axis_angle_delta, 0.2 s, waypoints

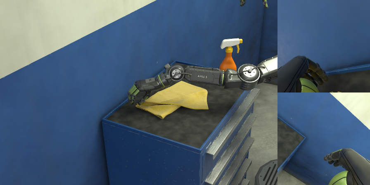R 358 59 336, 0 0 -100, 100 0 0, 96, tips 15 -12 123, 21 106 124, 4 106 125, -13 107 122, -28 104 102. L 660 684 40, 36 27 -89, -73 -52 -45, 22, tips 15 -28 125, 21 -65 125, 4 -65 125, -12 -66 121, -28 -68 109. Camera -159 1861 867, 49 -72 -48, -84 -54 -6

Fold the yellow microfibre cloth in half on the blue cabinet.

right position: -0.2 0.0 0.1; rotation: 0.79 -0.62 -0.05 0.1
left position: -4.8 -2.2 4.1; rotation: -0.01 0.38 -0.93 8.1; gripper: 2.8; thumb: 0.0 0.3 0.0; index: 0.0 -0.3 0.0; middle: 0.0 -0.3 0.0; ring: 0.0 -0.3 0.0; little: 0.0 -0.3 0.0
